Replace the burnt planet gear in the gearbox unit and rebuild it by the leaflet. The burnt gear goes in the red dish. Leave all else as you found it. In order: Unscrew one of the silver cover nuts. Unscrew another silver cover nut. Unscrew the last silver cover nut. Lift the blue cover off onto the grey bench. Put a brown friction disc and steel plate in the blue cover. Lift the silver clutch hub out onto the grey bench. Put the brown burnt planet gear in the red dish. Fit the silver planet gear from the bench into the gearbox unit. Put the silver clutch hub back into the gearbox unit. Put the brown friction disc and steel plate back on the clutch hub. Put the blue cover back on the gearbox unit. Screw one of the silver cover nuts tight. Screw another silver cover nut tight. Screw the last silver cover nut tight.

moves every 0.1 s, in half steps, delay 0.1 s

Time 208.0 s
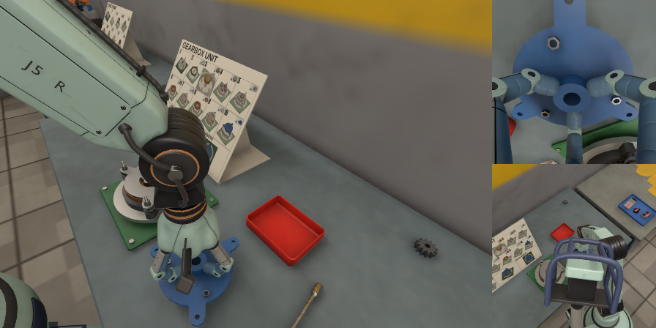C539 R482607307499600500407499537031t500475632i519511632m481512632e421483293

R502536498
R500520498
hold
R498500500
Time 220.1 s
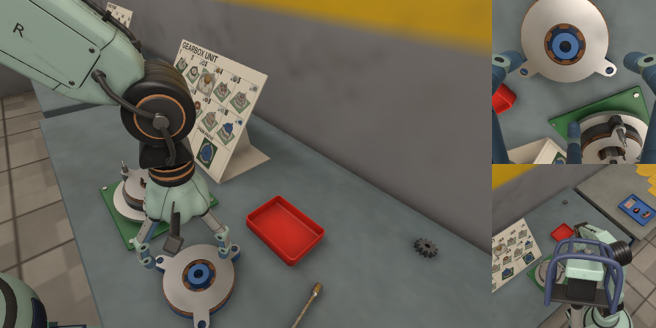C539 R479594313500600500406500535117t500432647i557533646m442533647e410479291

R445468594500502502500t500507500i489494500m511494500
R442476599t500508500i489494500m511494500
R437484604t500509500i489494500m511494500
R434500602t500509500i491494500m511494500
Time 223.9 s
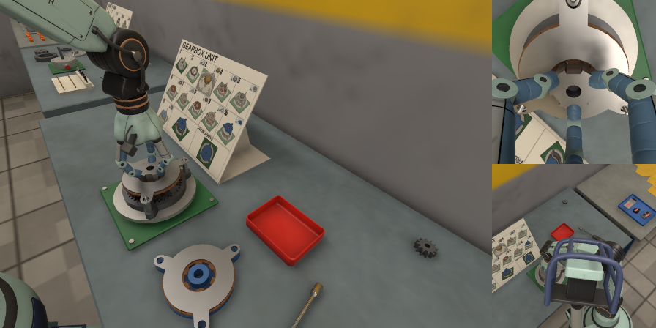C539 R450593359500600500407500536033t500475645i521512645m479512646e410480299

R500470500
R500474500
R498472502i462478470m539477469
R498464502
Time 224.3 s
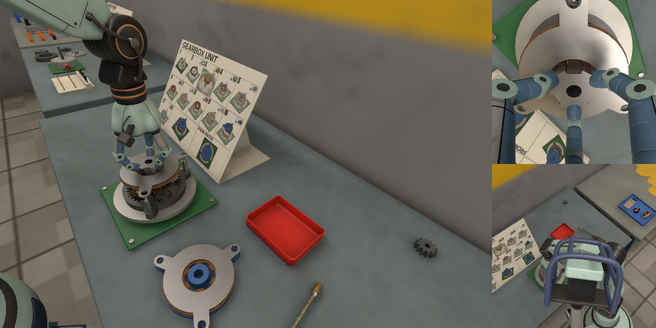C539 R450588359500600500407500536035t500475645i522513646m479513646e409479297

R488456512
R473454532
R457464553
R447476571
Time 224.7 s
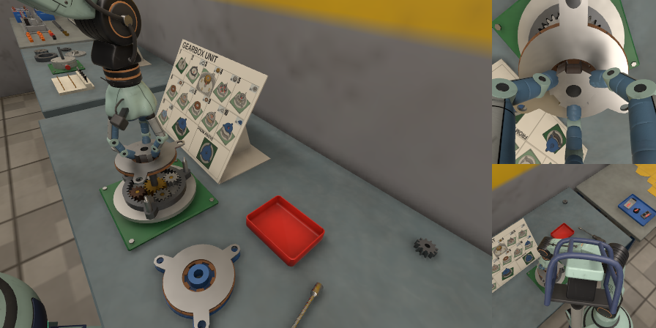C539 R447580362500600500407500536036t500474646i522513646m478513646e407478295

R443488582
R439496585
R439508585
R439520585
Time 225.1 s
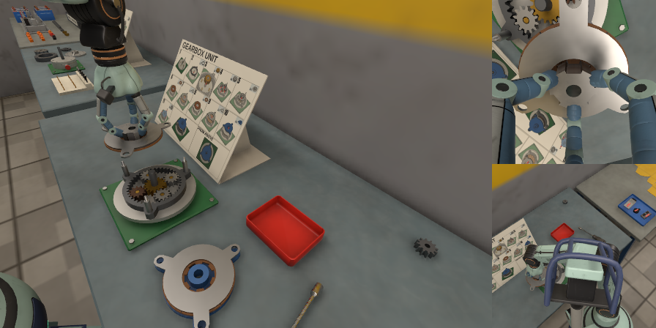C539 R435578379500600500407500536036t500473646i523513646m478513647e408480304

R443534582
R450544577
R452556568
R458566555
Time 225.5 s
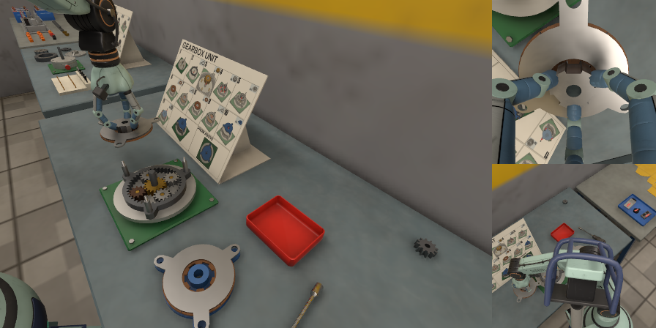C539 R422586398500600500407500536036t500473646i522513646m478513647e409486321

R467570541
R479566528
R489554516
R495538507
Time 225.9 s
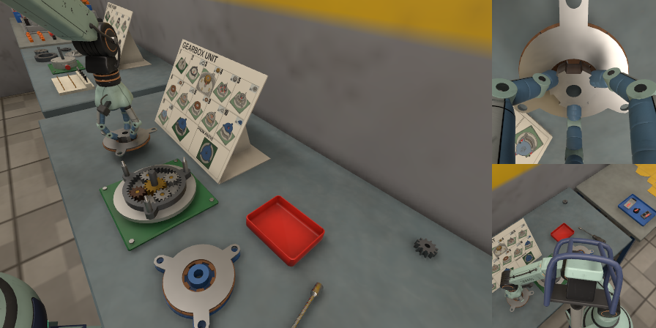C539 R415602408500600500407500536036t500473646i522513646m478513647e408494334

R498524500
R500516498
R500508500
hold
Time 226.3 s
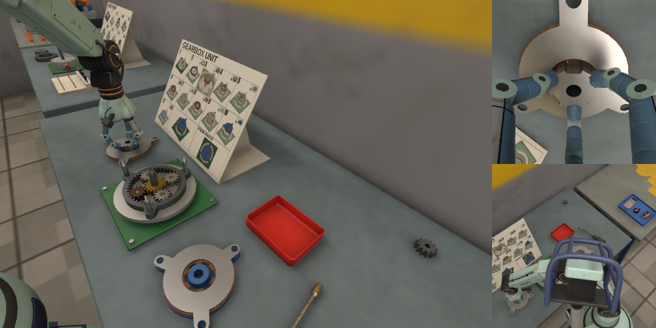C539 R414610409500600500407500536036t500473646i523513646m478513647e409497338

hold
R500494500
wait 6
Rm540476467
R500500500t500524489i470483482m531481480
Rt500507497i490495496m510494496
Rt500499500i501501500m499501500
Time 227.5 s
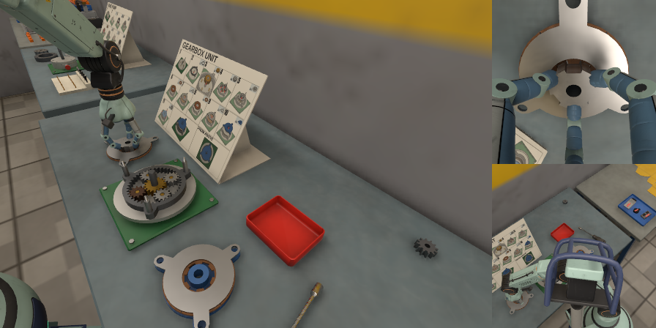C539 R414610409500600501407499536037t500473646i523513646m478513647e409496338

Rt500497500i502502500m497502500
Rt500495500i504503500m495503500
Rt500488500i510506500m488507499
Rm490506499
Rt500494500i506503500m493503499
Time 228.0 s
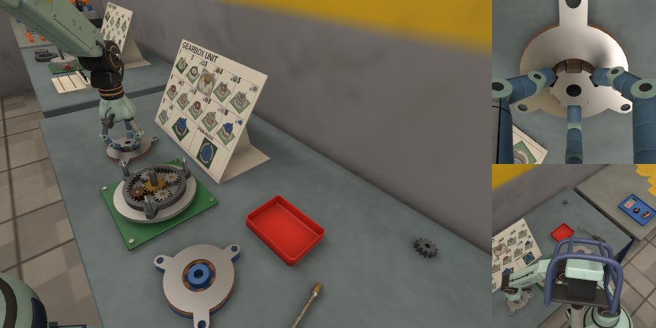C539 R414610409500600501407500536049t500467646i528516646m472516647e409497338

Rm498501500
hold
R500496500
R500480500
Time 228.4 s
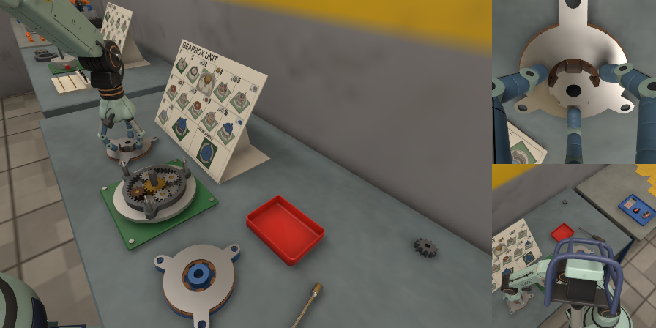C539 R414610409500600500407500536063t500460646i534520647m466520646e409497338

R502460498
R510442486
R521432470
R539436448
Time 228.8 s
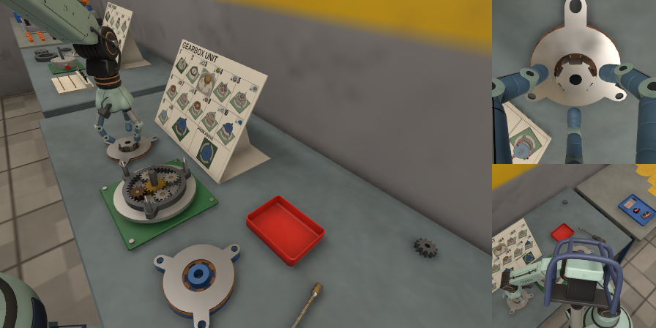C539 R416600407500600501407500536063t500460646i534519647m466520646e408493334

R552446433
R556454422
R557460416
R562466411
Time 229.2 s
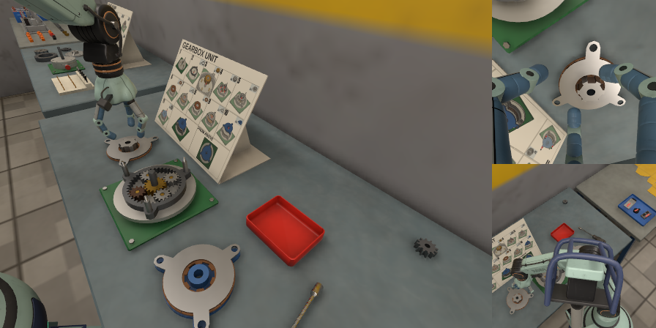C539 R426589392500600501407499536063t500460646i534519647m466520646e410485319

R566474408
R566482410
R567490414
R558506422
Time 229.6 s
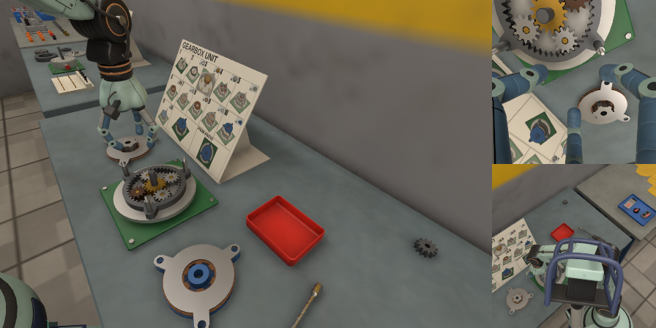C539 R440584372499600501407499536063t500460646i534519647m466520646e409480303

R548518430
R532524453
R518524476
R509516492
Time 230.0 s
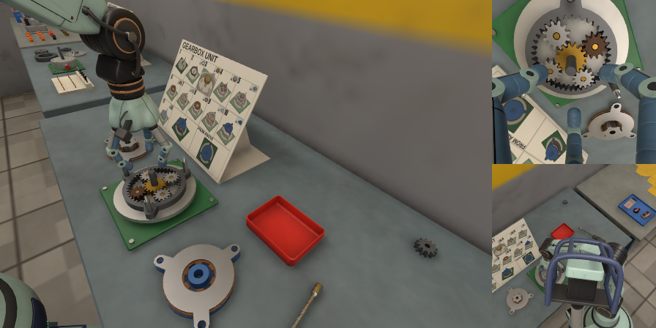C539 R449587359499600501407499536063t500460646i534519647m466520646e408479297

hold
hold
R498500500500506500500
R493502495500540500500
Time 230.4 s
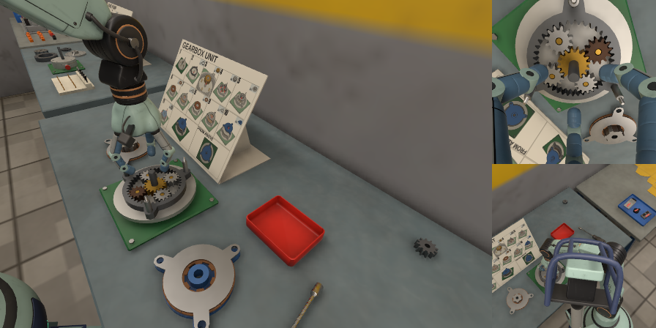C539 R450589358500600500407500537063t500460646i534519647m466520646e409479297

R488502490500574500500
R483502487500592500500
R483502485500592500500
R483502485500594500500
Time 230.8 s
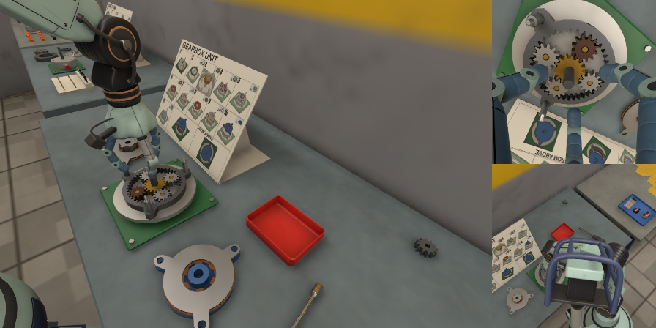C539 R447589356500600501440500580063t500460646i534519647m466520646e407479296

R483502485498594500500
R483500487500594500500
R486500489500592500500
R485500487500594502500
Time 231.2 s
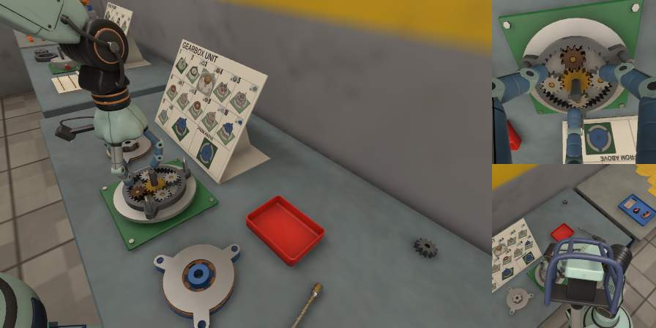C539 R443589353501600500506500600063t500460646i534519647m466520646e405478292

R485500487500592502500
R483500487500592500500
R486502489500582500500
R491502494500552500500
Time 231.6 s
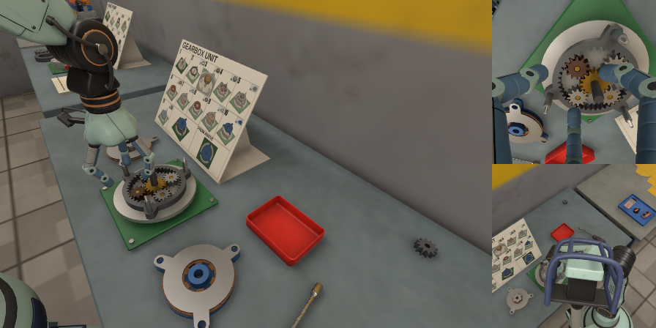C539 R440589350500600500562500578063t500460646i534519647m466520646e403477290

hold
hold
hold
Rt500476500i497498500m503498500
Rt500484502
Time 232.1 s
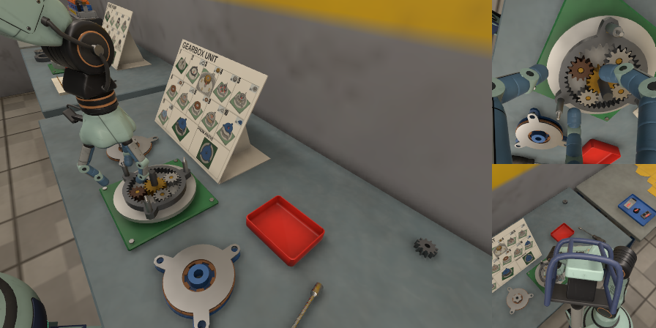C539 R439590350500600500578500562063t500460646i534519647m466520646e402477289

Rt500486502
Rt500493502
Rt500492501
Rt500491501
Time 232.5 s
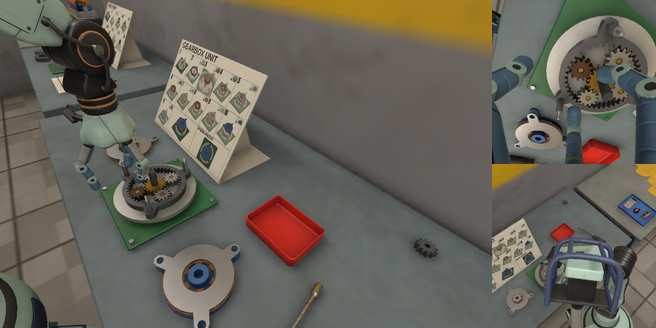C539 R439590350500600500578500562071t500442649i531518647m468518646e402477289

Rt500491500
Rt500491500
Rt500491499
Rt500491498
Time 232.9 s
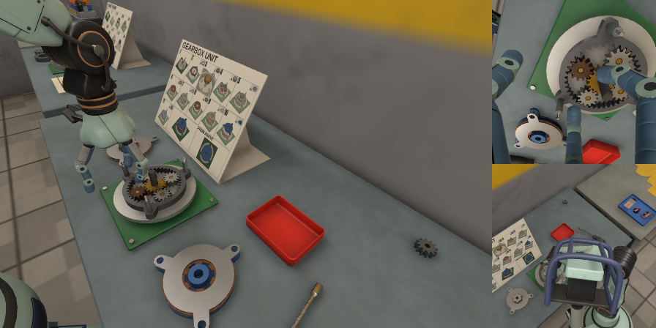C539 R439590350500600500578500562078t500430649i531518647m469518646e402477289

Rt500491498
Rt500491498
R500502500t500493498
R500518498t500496499
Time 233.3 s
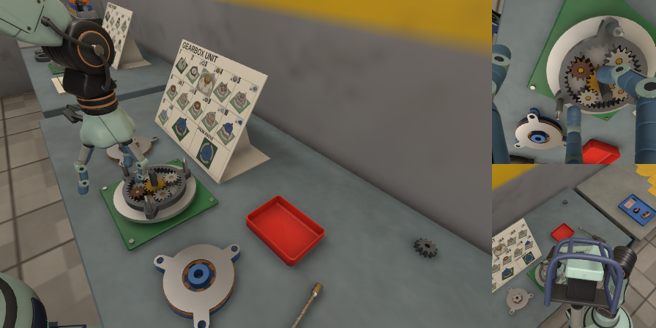C539 R439590350500600500578500562086t500419647i531518647m469518646e402477289

R500536498
R500548500
R500550500
R500540500
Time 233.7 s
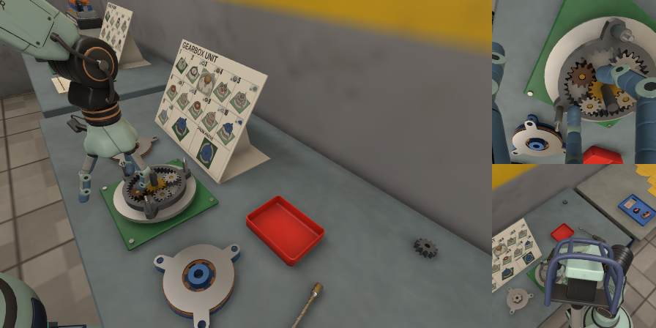C539 R439595349500600500578500562089t500415646i531518647m469518646e405478293

R498528500
R498524500
R500520500
R500512500
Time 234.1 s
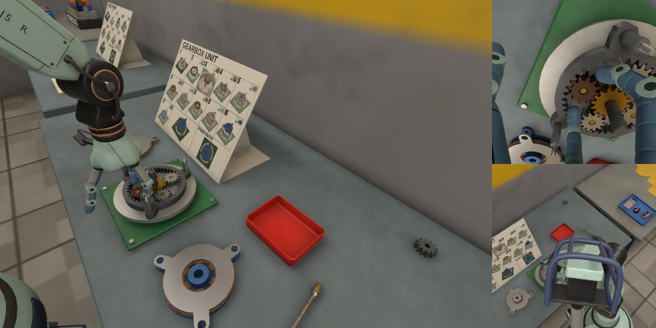C539 R439604349500600500578500562089t500415646i531518647m469518646e408479297

hold
hold
hold
Ri491495502m510494502
Ri491495503m509495503
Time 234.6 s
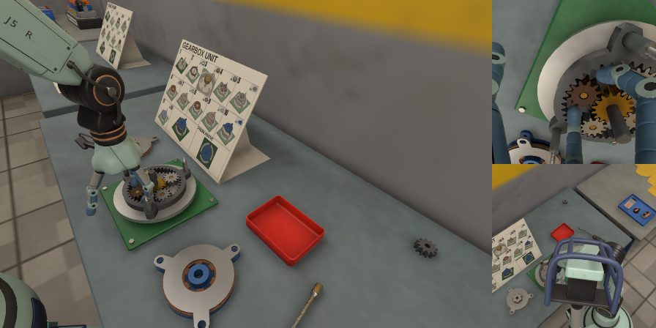C539 R439605350500600500578500562089t500415646i531518647m469518646e409479298

Ri491495503m509495503
Ri490494501m509495502
Ri490495501m510495501
Ri489496501m510496501
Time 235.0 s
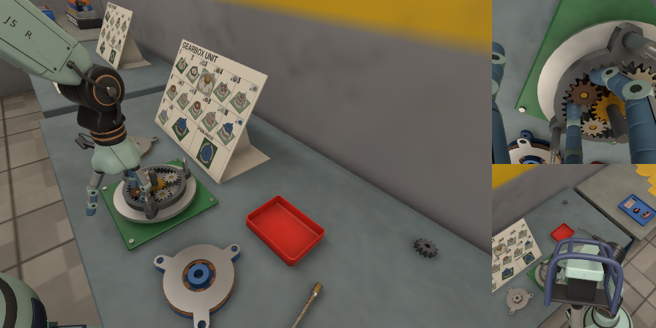C539 R439605350501600500578500562078t500415646i524513650m475514650e409479298

Ri486496499m514495499
Ri486496497
Ri486496496m514496497
hold
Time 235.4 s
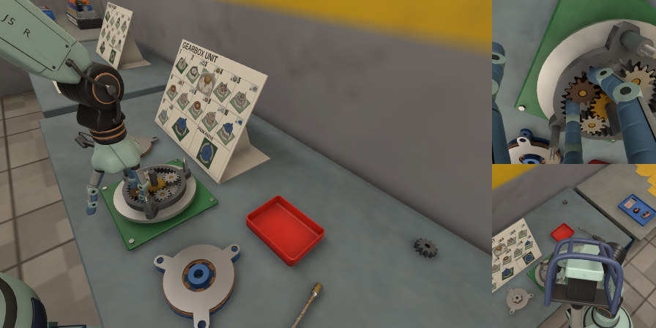C539 R439604350501600500578499562076t500415646i523511653m476512654e409479298

hold
R500502498
R499498496
R500494498
R498490498
R498486498
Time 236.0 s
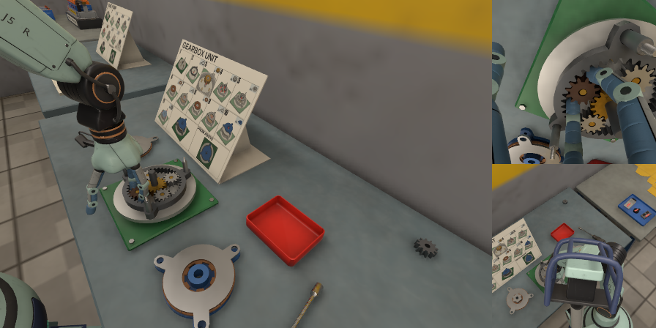C539 R439604350501600500578500562076t500415646i523511653m476512654e408479297

R500486500
R500488500
R500488498
R500486498
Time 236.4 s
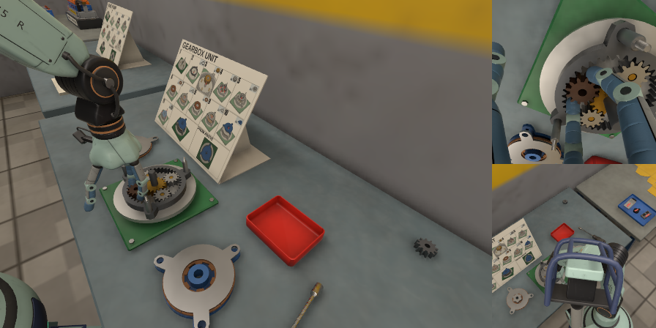C539 R439601350500600500578500562076t500415646i523511653m476512654e407479296

R500486500
R500484500
R500482500
R500486500
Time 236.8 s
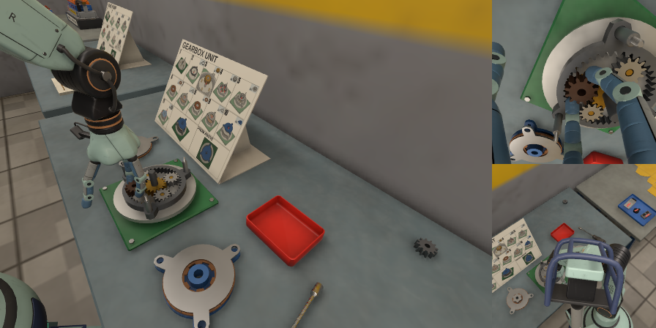C539 R439598349500600500578500562075t500415646i523510653m476511654e406478294

hold
hold
hold
R500482500
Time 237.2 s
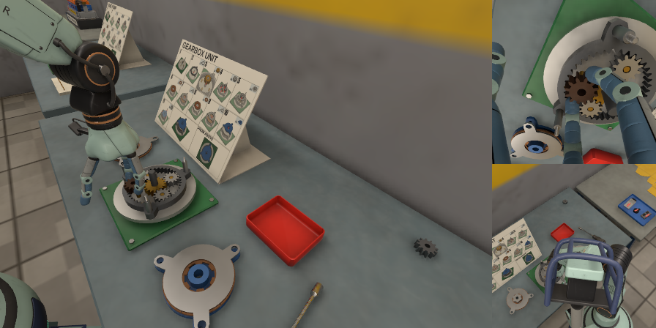C539 R439597349500600500578500562075t500415646i523510653m476511654e405478293

R498464500
R498452500
R506446499
R527454495
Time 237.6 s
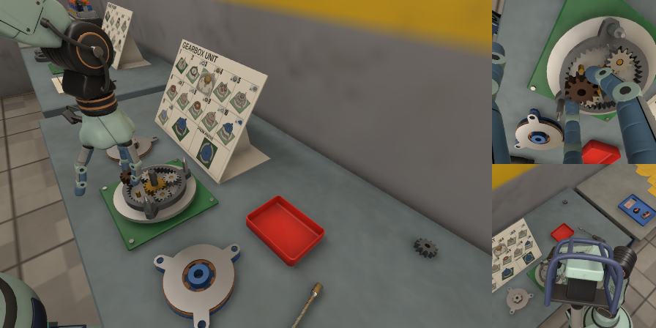C539 R439588349501600500578500562075t500415646i523510653m476511654e402477289

R551468490
R579478487
R599484483
R608494477500498500500
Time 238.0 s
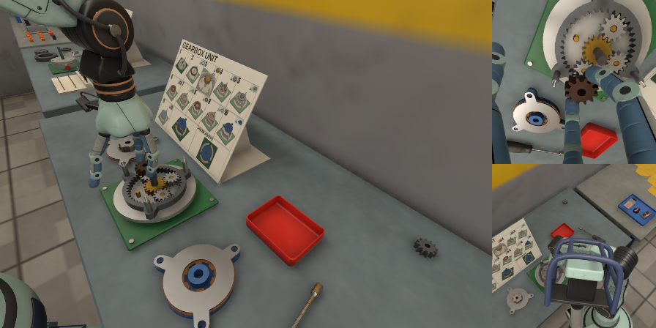C539 R452582347500600500578500562075t500415646i523510653m476511654e402477288

R613500472
R611508473
R609514475499498496500
R610518479
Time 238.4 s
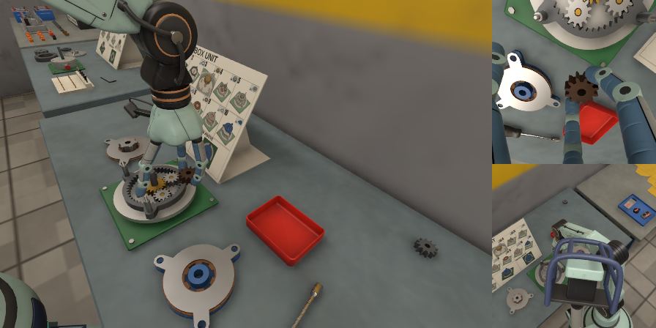C539 R476582341499600501577500563075t500415646i523510653m476511654e412480295

R610520479498498498500
R608526479
R610532477
R605538476
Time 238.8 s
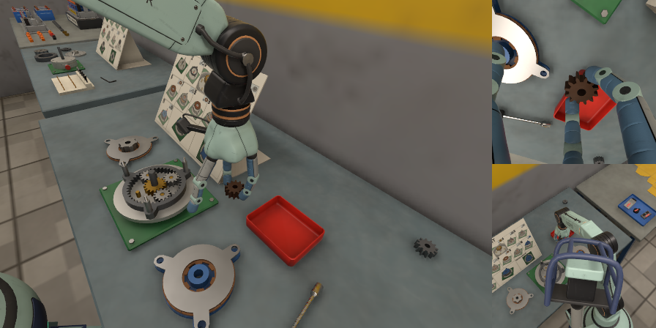C539 R499587336499600500577501564075t500415646i523510653m476511654e427487301

R596540479499498496500
R582542484
R565542489
R540536494
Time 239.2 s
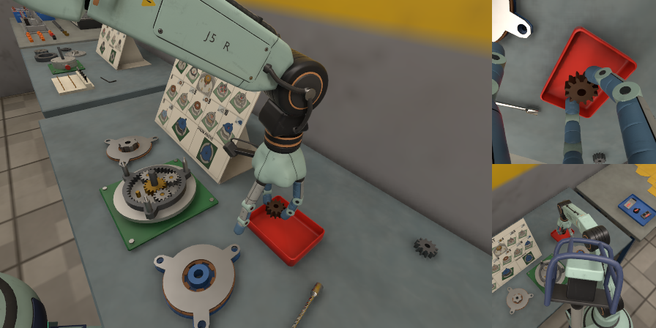C539 R519596332500600500576501565075t500415646i523510653m476511654e443497304

R518528501
R506514501
hold
R500500500
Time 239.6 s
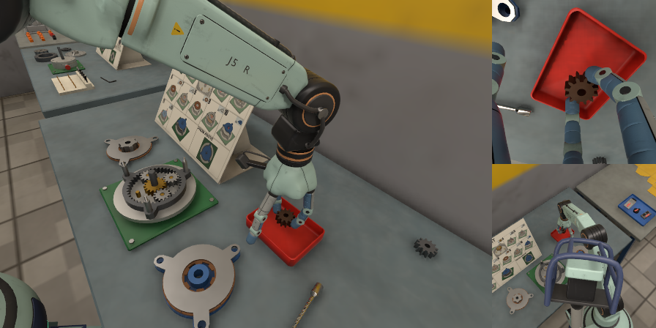C539 R523600331500600499576500565075t500415646i523510653m476511654e448502305

R500500500502498500500
hold
R498500500500500500500
hold
hold
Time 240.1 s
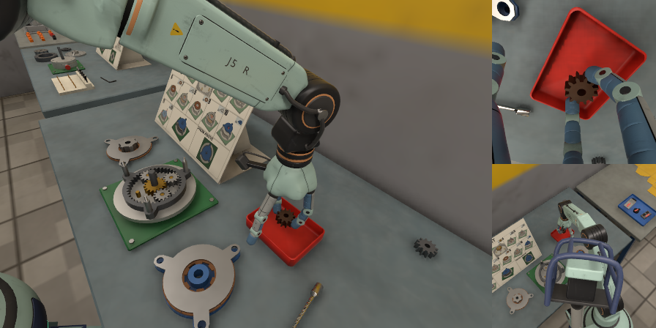C539 R523601331501600500576500565075t500415646i523510653m476511654e448502305

R500514498
R500530498
R500536498
R500532500
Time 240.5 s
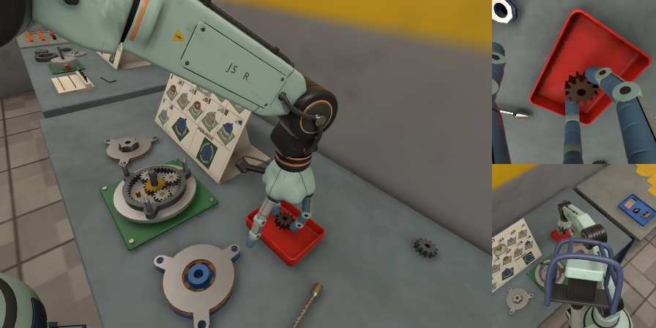C539 R523604331500600500576500565075t500415646i523510653m476511654e449503305

R500526500
R500520500
R500510500
hold
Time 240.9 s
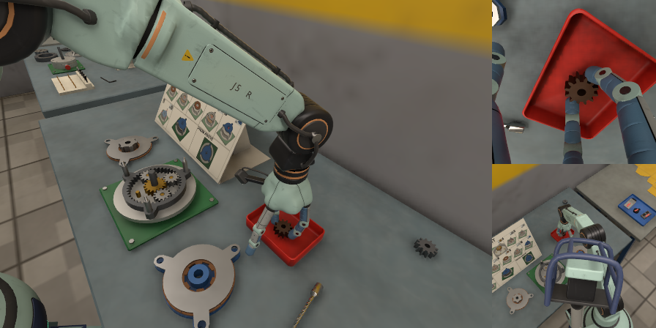C539 R523610331500600500576500565075t500415646i523510653m476511654e451505306

hold
Ri508505500m494504500
Ri508507498m492507498
Ri508508498m492507498
R500500500i508507498m492507498
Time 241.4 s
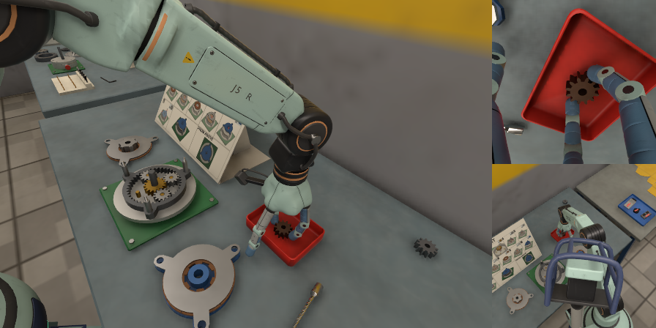C539 R523610331501600500576500565080t500415646i526513653m473513653e451505306

Ri505504497m495504497
Ri503502497m497502497
Ri500500497m499500497
Ri500500498m501499497
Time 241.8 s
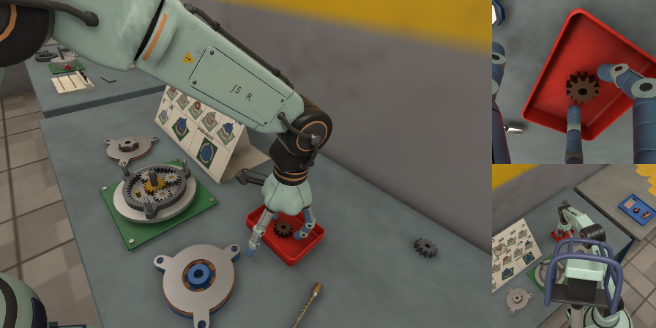C539 R523610331501600500576500565092t500415646i533519649m467519650e451505306

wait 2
Rm500500499
hold
R500498500
R502482500500506500500i500500499
R510466498502518498500
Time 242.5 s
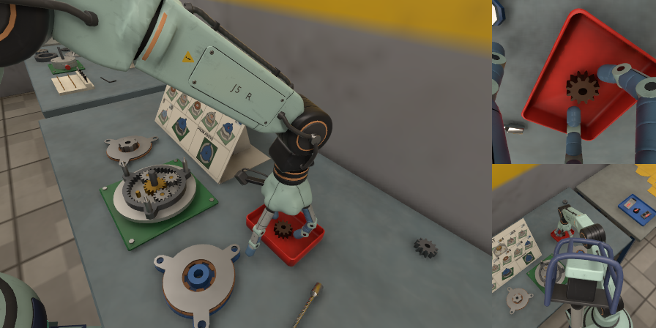C539 R523610331500600500576500565091t500415646i533518647m468518647e451505306

R531464494506546491500
R553470490511576486500
R567476489515594485500
R573482490519598484500
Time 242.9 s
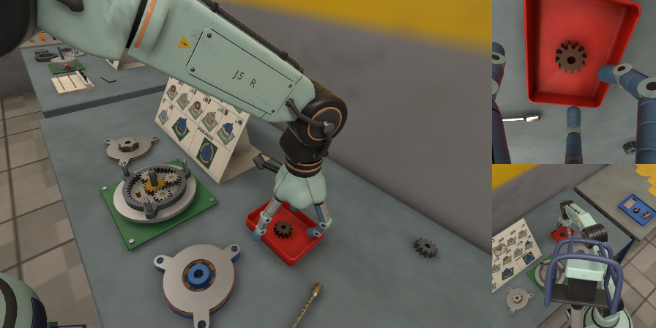C539 R531602330509600504596490528091t500415646i532518646m468518647e450504304

R576488492526598485500
R578488493530600484500
R576492493532598488500
R575496496537596489500
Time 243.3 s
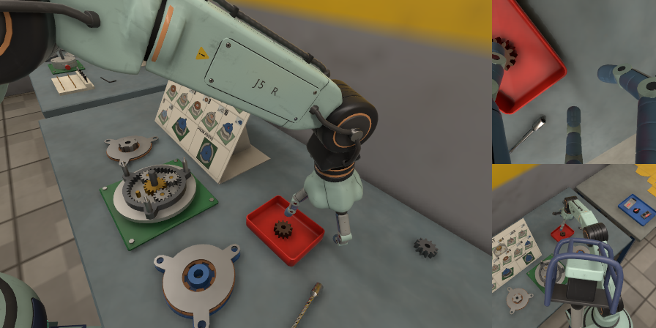C539 R548599328524596510587483454091t500415646i532518646m468518647e454507302

R580496493543598490500
R582498492546594493500
R584500492550594494500
R582500494552590496500
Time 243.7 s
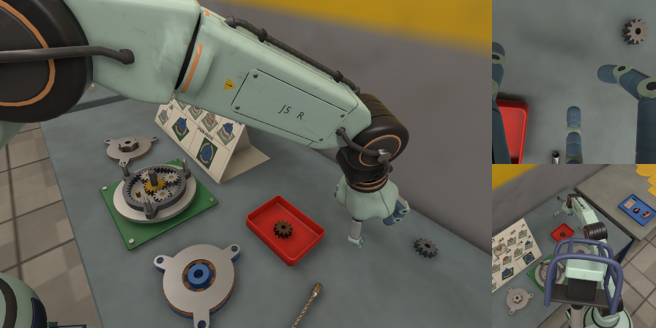C539 R566599327539590517532503405091t500415646i532518646m468518647e460513300

R580500495557588497500
R580502491559586499500
R581506488563584500500
R579510487567580499500
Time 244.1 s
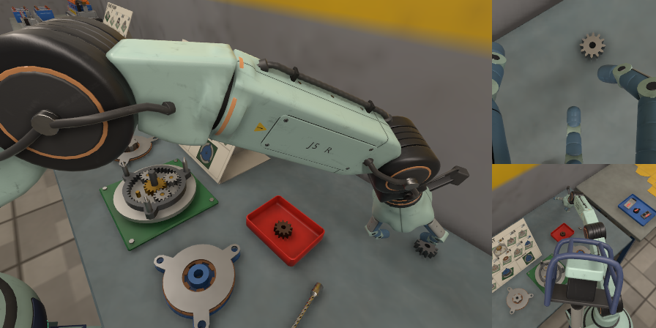C539 R584598325553582523469544416091t500415646i532518646m467518647e467523298

R573512486565572502500
R567514489560564503500
R542518498539540501500
R517524503518518499500
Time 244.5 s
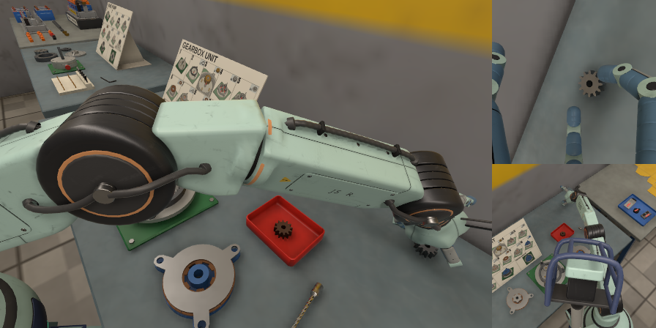C539 R598600323564572527438569461091t500415646i532518646m467518647e473536296

R503514504506506499500
R500506502
hold
hold
